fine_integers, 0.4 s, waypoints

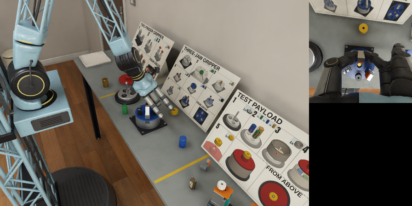R 554 -119 114, 42 -1 -91, 9 -99 6, 11, tips 0 -17 175, 30 101 174, 0 17 177, -30 102 174. Camera 153 -910 784, 36 71 -61, 89 -45 0
55444,-11892,11416,30263,1629,6725,1084,0,-1742,17480,3034,10132,17436,0,1672,17705,-3034,10156,17422

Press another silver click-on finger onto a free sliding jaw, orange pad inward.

55191,-11933,11482,30372,1611,6705,0,0,973,16171,3034,10742,17014,0,-2712,15021,-3034,10753,16989
